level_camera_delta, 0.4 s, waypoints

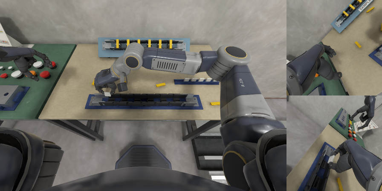R -167 425 281, -13 99 0, -99 -13 1, 13, tips 14 27 124, 15 65 125, 6 45 63, -10 43 56, -22 42 51. L -430 341 332, 0 100 0, -18 0 -98, 64, tips 15 -7 125, 24 -86 126, 6 -86 126, -10 -40 66, -21 -40 59. Base. Head 0 58. Camera 1371, 1 85 53, 100 -1 0

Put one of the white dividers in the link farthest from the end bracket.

R502500500500500500487t502511497i501490497r500499500l500500500 L502499500500500500501t500500500i500500500m500500500r500500500l500500500 B500498500 E499499
